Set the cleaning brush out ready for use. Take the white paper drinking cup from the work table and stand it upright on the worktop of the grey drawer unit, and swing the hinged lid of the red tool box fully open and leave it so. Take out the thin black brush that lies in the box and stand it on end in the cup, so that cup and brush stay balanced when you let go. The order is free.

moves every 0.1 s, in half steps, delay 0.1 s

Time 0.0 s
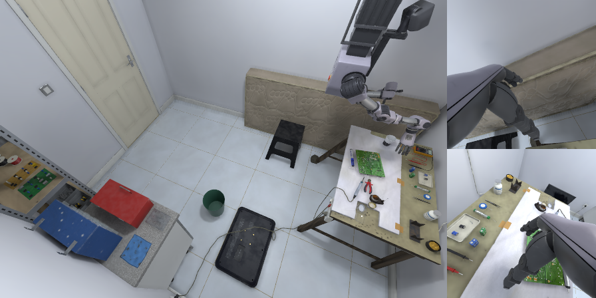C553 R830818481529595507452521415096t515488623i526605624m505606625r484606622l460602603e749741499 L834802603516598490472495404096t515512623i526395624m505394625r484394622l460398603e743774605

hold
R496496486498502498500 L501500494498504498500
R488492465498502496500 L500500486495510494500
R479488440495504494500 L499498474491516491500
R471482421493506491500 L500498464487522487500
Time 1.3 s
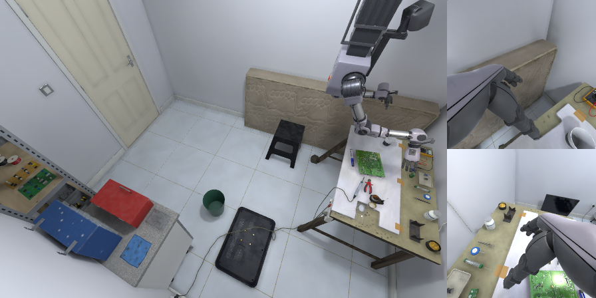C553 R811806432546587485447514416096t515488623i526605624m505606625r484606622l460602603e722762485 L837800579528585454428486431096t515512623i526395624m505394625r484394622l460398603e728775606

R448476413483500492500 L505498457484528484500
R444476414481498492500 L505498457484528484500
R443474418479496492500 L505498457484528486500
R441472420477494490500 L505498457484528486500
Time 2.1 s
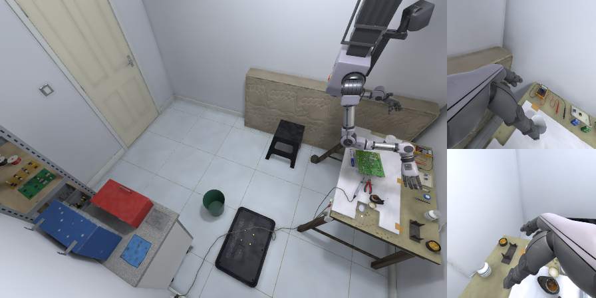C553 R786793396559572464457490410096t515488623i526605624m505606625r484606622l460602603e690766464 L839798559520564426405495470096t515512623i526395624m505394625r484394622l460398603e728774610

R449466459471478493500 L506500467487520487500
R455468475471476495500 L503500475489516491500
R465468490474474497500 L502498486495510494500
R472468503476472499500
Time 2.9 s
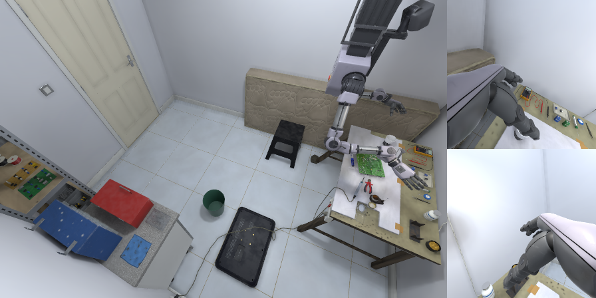C553 R773778396577556468494457410096t515488623i526605624m505606625r484606622l460602603e658756452 L840797553515558420402500482096t515512623i526395624m505394625r484394622l460398603e730774612

R492470555484466502500
R495470565486466502500
R496470571488466501500
R494472575488466501500
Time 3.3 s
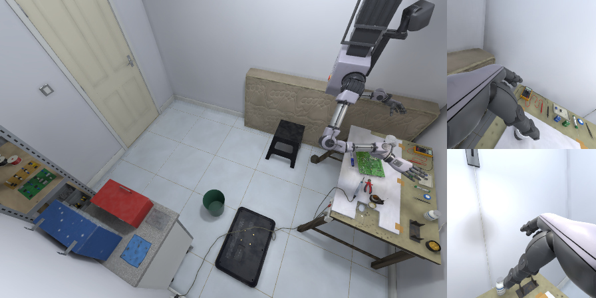C553 R772772410582554482517447417096t515488623i526605624m505606625r484606622l460602603e647748449 L840797553515558420402500482096t515512623i526395624m505394625r484394622l460398603e730774612

R493474579490464503500
R491476585492464505500
R489476588494464505500
R489478588496466502500
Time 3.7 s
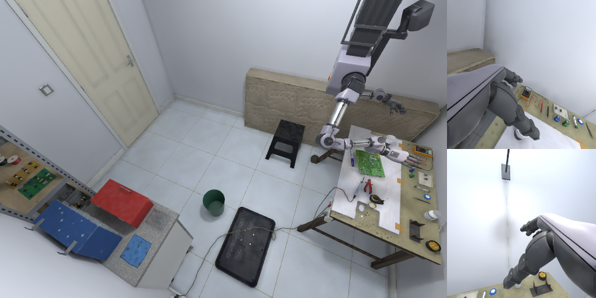C553 R770766430583556501539443428096t515488623i526605624m505606625r484606622l460602603e640739444 L840797553515558420402500482096t515512623i526395624m505394625r484394622l460398603e730774612

R492480573496472502500
R494486555496478502500
R497492532498486502500
hold
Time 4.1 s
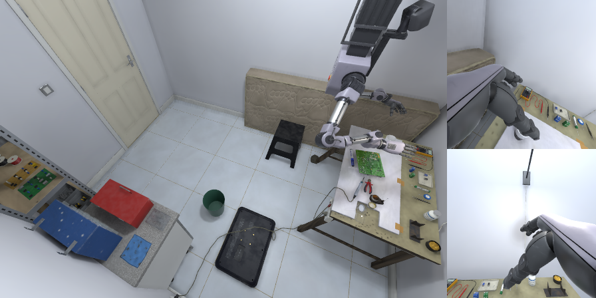C553 R768763443581558512551442436096t515488623i526605624m505606625r484606622l460602603e638733441 L840798553515558420402500482096t515512623i526395624m505394625r484394622l460398603e730774611

R500498502
hold
hold
R500504500 L500504500
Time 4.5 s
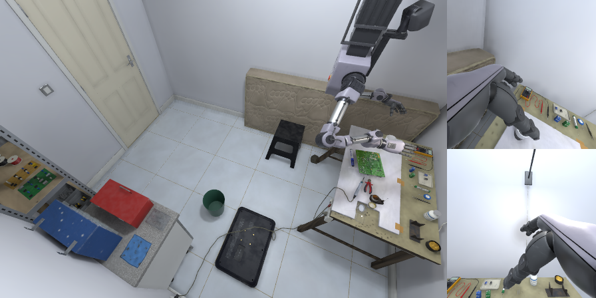C553 R768763443581558513551442437096t515488623i526605624m505606625r484606622l460602603e638732440 L840797553515558420402500482096t515512623i526395624m505394625r484394622l460398603e730774611

R500514500e500514502 L500514500e500512502
R500526500e500526500 L500526500e500526502
R500536500e500536500 L500536500e500538502
R500544500e498546504 L500544500e500540500
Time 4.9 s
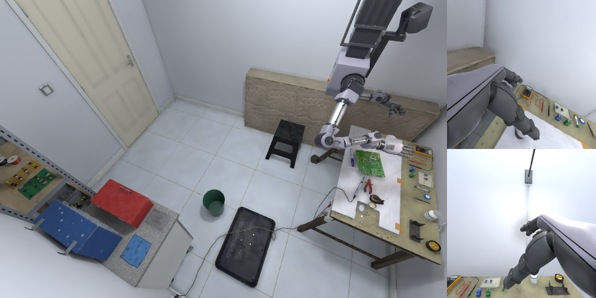C553 R768768443581558513552442437096t515488623i526605624m505606625r484606622l460602603e638738441 L840803553515558420402500482096t515512623i526395624m505394625r484394622l460398603e730779611

R500552500e499552510 L500552500e500540500
R500548500e499548506 L500548500e500540500
R500540500e500540500 L500540500e500540502
R500538500e500538498 L500538500e500540502
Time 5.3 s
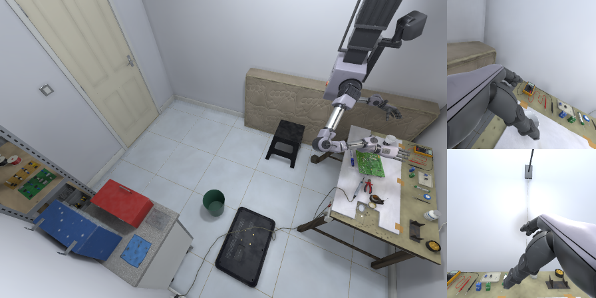C553 R768779443581558513551442437096t515488623i526605624m505606625r484606622l460602603e638748442 L840813553515558420402500482096t515512623i526395624m505394625r484394622l460398603e730788611

R500540500e500540500 L500540500e500540502
R500538500e500538498 L500538500e500540500
R500538500e500538498 L500538500e500540500
R500540500e500540500 L500540500e500542502
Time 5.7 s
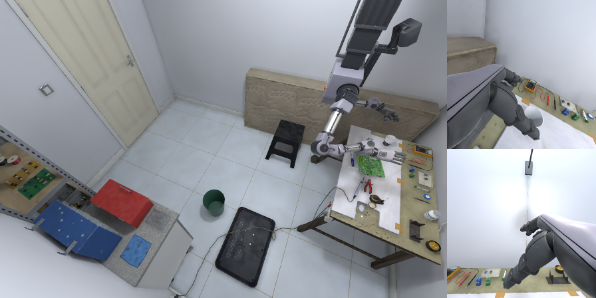C553 R768787443581558513551442437096t515488623i526605624m505606625r484606622l460602603e638757442 L840822553515558420402501482096t515512623i526395624m505394625r484394622l460398603e730797611

R500540500e500540498 L500542500e500542502
R500540500e500540500 L500540500e500540500
R500540498e500540500 L500540500e500540500
R500540500e500540500 L500540500e500540502
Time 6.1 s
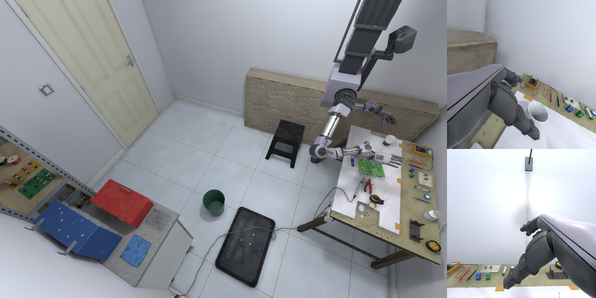C553 R768796443581558513551442437096t515488623i526605624m505606625r484606622l460602603e638766442 L840831553515558420402500482096t515512623i526395624m505394625r484394622l460398603e730806611

R500540500e500540500 L500540500e500540502
R500534500e500536496 L500534500e500540502
R500524500e501524488 L500524500e500540502
R500512500e501512490 L500512500e500524502
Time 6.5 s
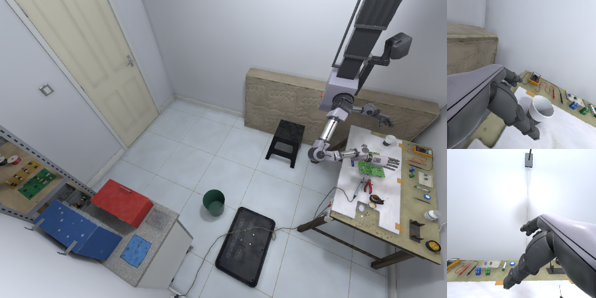C553 R768804443581558513551442437096t515488623i526605624m505606625r484606622l460602603e638773441 L840838553515558420402500482096t515512623i526395624m505394625r484394622l460398603e730815611

hold
hold
L500502500
hold
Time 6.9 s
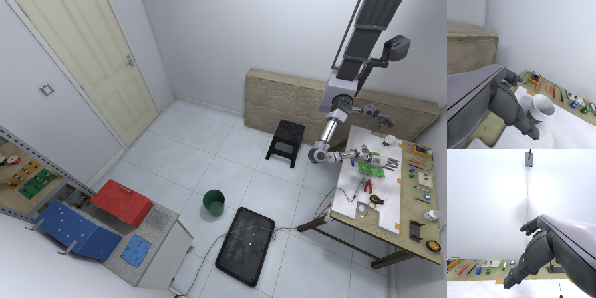C553 R768804443581558513551442437096t515488623i526605624m505606625r484606622l460602603e638773440 L840839553515558420402500482096t515512623i526395624m505394625r484394622l460398603e730815612

Lt500499500i500501500m500501500r500501500
L505508489t500496501i500504501m500504500r500504500l501503502
L509518475498500500500i500505501m500505500r500505500
L514528460t500496501i500503501m500501500r500504500l501504502
L517534452t500498500m500502500l500501501
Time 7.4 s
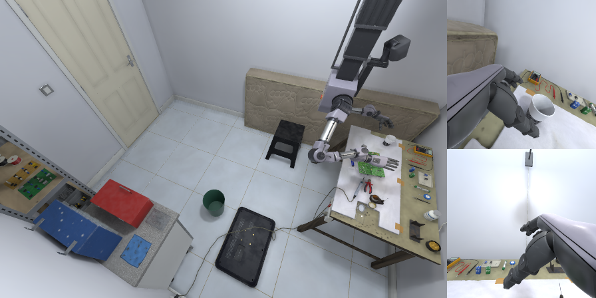C553 R768804443581558513551442437096t515488623i526605624m505606625r484606622l460602603e638774440 L841841550515557419402500482095t515509624i525399625m505398625r484398622l461401605e732816606

L517534452i500501500m500502500r500501500l500501500
L513532454
L509532457
L507532457
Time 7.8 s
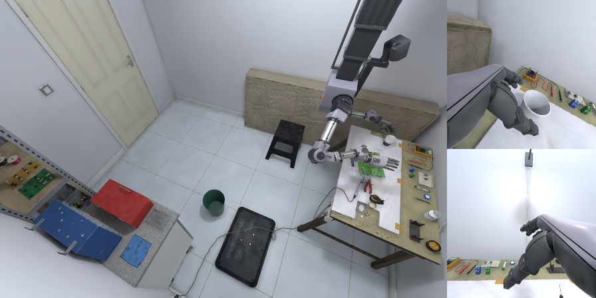C553 R768804443581558513551442437096t515488623i526605624m505606625r484606622l460602603e638774440 L845848539515557419402500482092t515507624i525400626m505399625r484399622l462405607e735815596

L506526463
L507522469
L504514481
hold
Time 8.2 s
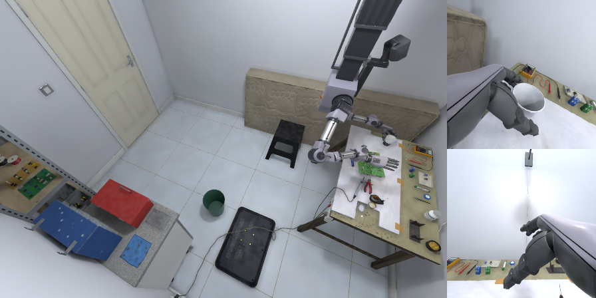C553 R768804443581558513551442437096t515488623i526605624m505606625r484606622l460602603e638774440 L846854532515557419402500482092t515507624i525400626m505400625r484399622l462405607e738815590

hold
hold
Lt500497501m500501500r500501500l500502501
Lt500494501i500504500m500504500r500504500l501505502
Lt500490500i499507500m500508500r501508500l502508502
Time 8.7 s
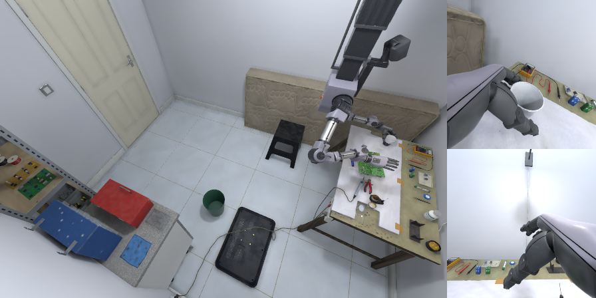C553 R768804443581558513551442437096t515488623i526605624m505606625r484606622l460602603e638773440 L846854531515557419402500482090t515506624i525400626m505400625r484400622l462407607e738815590

Lt500489500i499510500m500510500r501510500l502509502
Lt500490500i499510500m500511500r501511500
Lt500495500i499511500m500511500r501511500l501504500
Lt500496500i500504500m500505500r500505500
